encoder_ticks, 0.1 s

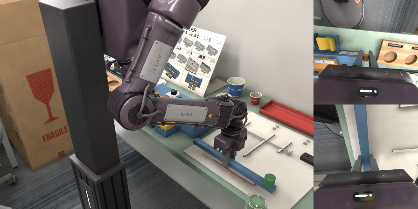R joints -38 -5 14 111 -16 -72 95, 227 -273 38, 0 0 -100, 100 -5 0, 22. L joints 47 76 -98 119 -47 -31 119, 249 295 108, 0 0 -100, 5 100 0, 17. Torso joints 947. Base. Camera -478 -742 779, 56 65 -52, 73 -68 -6
1611,1993,2206,3306,1864,1234,3124,22,2581,2908,928,3407,1511,1692,3402,17,947,0,0,2048

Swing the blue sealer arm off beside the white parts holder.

1613,1998,2202,3299,1870,1239,3125,0,2581,2908,928,3407,1512,1692,3402,0,947,0,0,2048
